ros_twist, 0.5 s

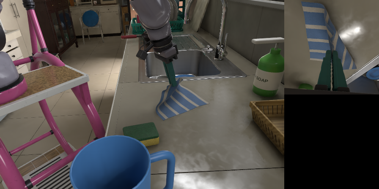R 602 360 981, 11 24 -96, -94 34 -3, 3. Camera 976 -155 1291, -63 60 -49, 72 70 -6

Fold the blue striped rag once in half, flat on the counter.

twist: {linear: {x: 0.077, y: -0.051, z: -0.007}, angular: {x: 0.03, y: 0.10, z: -0.68}}
gripper: {position: 0.000}
